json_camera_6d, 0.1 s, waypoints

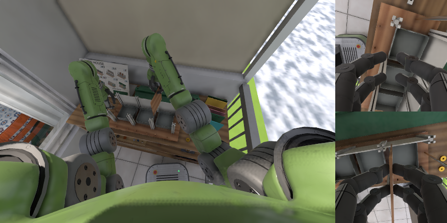R -56 -129 655, -1 49 87, 94 31 -16, 0, tips 18 -6 146, 18 7 146, -18 7 146, -18 -6 146. L -350 -43 683, 0 50 86, -3 -86 50, 13, tips 19 14 147, 18 -14 147, -18 -15 147, -18 15 146. Base. Camera 833, 0 -50 -86
{"right": {"position": [-0.056, -0.129, 0.655], "rotation": [0.348, -0.816, 0.461, 0.937, 0.309, -0.161], "gripper": 0.000, "thumb": [0.018, -0.006, 0.146], "index": [0.018, 0.007, 0.146], "middle": [-0.018, 0.007, 0.146], "ring": [-0.018, -0.006, 0.146]}, "left": {"position": [-0.350, -0.043, 0.683], "rotation": [-0.999, 0.029, -0.015, -0.033, -0.864, 0.503], "gripper": 0.013, "thumb": [0.019, 0.014, 0.147], "index": [0.018, -0.014, 0.147], "middle": [-0.018, -0.015, 0.147], "ring": [-0.018, 0.015, 0.146]}, "base": [0.000, 0.000, 0.000]}

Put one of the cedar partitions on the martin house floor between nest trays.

{"right": {"position": [-0.089, -0.121, 0.658], "rotation": [0.231, -0.847, 0.478, 0.973, 0.211, -0.095], "gripper": 0.000, "thumb": [0.018, 0.016, 0.132], "index": [0.018, -0.025, 0.124], "middle": [-0.018, -0.025, 0.124], "ring": [-0.018, 0.026, 0.124]}, "left": {"position": [-0.350, -0.043, 0.683], "rotation": [-0.999, 0.028, -0.016, -0.033, -0.864, 0.503], "gripper": 0.013, "thumb": [0.019, 0.014, 0.147], "index": [0.018, -0.015, 0.147], "middle": [-0.018, -0.015, 0.147], "ring": [-0.018, 0.014, 0.146]}, "base": [0.000, 0.000, 0.000]}
